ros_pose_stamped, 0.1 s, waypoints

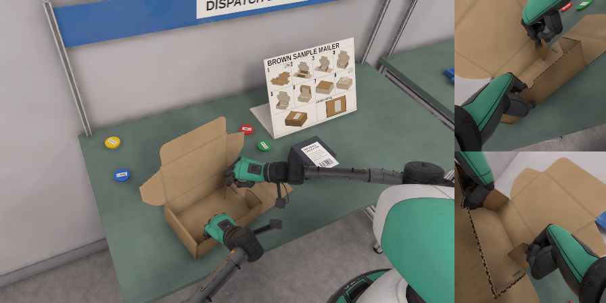R 567 -50 944, 43 23 -87, 57 68 46, 0, tips 21 44 81, 17 49 125, 6 43 74, -10 40 66, -22 39 60. L 437 59 913, 11 -1 -99, -99 5 -11, 0, tips 15 -41 123, 20 -53 126, 4 -52 124, -12 -50 122, -28 -49 109. Base. Camera 53 371 1834, 53 -41 -74, -55 -83 7
right_pose: {position: {x: 0.5667, y: -0.0504, z: 0.9441}, orientation: {x: 0.349, y: 0.903, z: 0.192, w: 0.161}}
right_gripper: {position: 0.0000}
right_thumb: {thumb_x: 0.0212, thumb_y: 0.0436, thumb_z: 0.0806}
right_index: {index_x: 0.0170, index_y: 0.0491, index_z: 0.1249}
right_middle: {middle_x: 0.0063, middle_y: 0.0434, middle_z: 0.0742}
right_ring: {ring_x: -0.0097, ring_y: 0.0398, ring_z: 0.0665}
right_little: {little_x: -0.0222, little_y: 0.0386, little_z: 0.0600}
left_pose: {position: {x: 0.4370, y: 0.0592, z: 0.9133}, orientation: {x: -0.689, y: 0.723, z: -0.040, w: 0.035}}
left_gripper: {position: 0.0000}
left_thumb: {thumb_x: 0.0154, thumb_y: -0.0410, thumb_z: 0.1234}
left_index: {index_x: 0.0196, index_y: -0.0530, index_z: 0.1256}
left_middle: {middle_x: 0.0042, middle_y: -0.0518, middle_z: 0.1241}
left_ring: {ring_x: -0.0125, ring_y: -0.0499, ring_z: 0.1217}
left_little: {little_x: -0.0279, little_y: -0.0490, little_z: 0.1090}
base: {forward: 0.0000, left: 0.0000, turn_left: 0.000}

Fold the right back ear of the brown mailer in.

right_pose: {position: {x: 0.5767, y: -0.0404, z: 0.9420}, orientation: {x: 0.373, y: 0.888, z: 0.199, w: 0.182}}
right_thumb: {thumb_x: 0.0212, thumb_y: 0.0438, thumb_z: 0.0807}
right_index: {index_x: 0.0166, index_y: 0.0515, index_z: 0.1257}
right_middle: {middle_x: 0.0065, middle_y: 0.0432, middle_z: 0.0741}
right_ring: {ring_x: -0.0098, ring_y: 0.0398, ring_z: 0.0664}
right_little: {little_x: -0.0222, little_y: 0.0386, little_z: 0.0599}
left_pose: {position: {x: 0.4368, y: 0.0597, z: 0.9062}, orientation: {x: -0.692, y: 0.720, z: -0.037, w: 0.032}}
left_thumb: {thumb_x: 0.0192, thumb_y: -0.0730, thumb_z: 0.1064}
left_index: {index_x: 0.0195, index_y: -0.0320, index_z: 0.1154}
left_middle: {middle_x: 0.0050, middle_y: -0.0445, middle_z: 0.1205}
left_ring: {ring_x: -0.0116, ring_y: -0.0450, ring_z: 0.1196}
left_little: {little_x: -0.0274, little_y: -0.0487, little_z: 0.1090}
